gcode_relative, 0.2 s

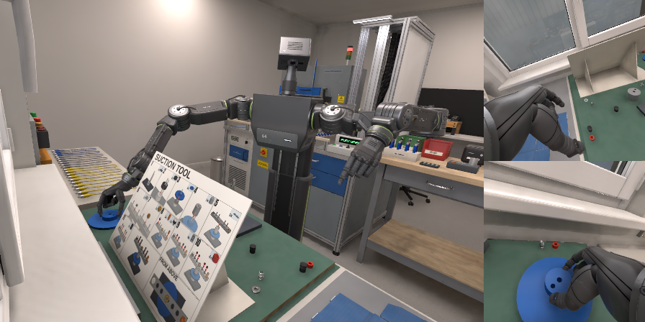R 688 -327 835, 33 29 -90, 67 -75 0, 26, tips 13 13 104, 14 67 105, 5 37 54, -8 34 49, -18 34 44. L 448 349 1082, 0 -34 -94, -100 0 0, 45, tips 13 0 104, 13 -79 106, 5 -37 62, -8 -34 55, -18 -33 50. Base. Camera 1116 444 1273, -82 -50 -27, -54 84 8

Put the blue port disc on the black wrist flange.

T1 G91 G1 X-0.7 Y-0.5 Z9.1 A0.0 B0.0 C0.0 S11.7
T1 M100 (thumb) 0.0 -0.6 0.5
T1 M100 (index) -0.1 0.2 0.2
T1 M100 (little) -0.1 1.2 -0.9
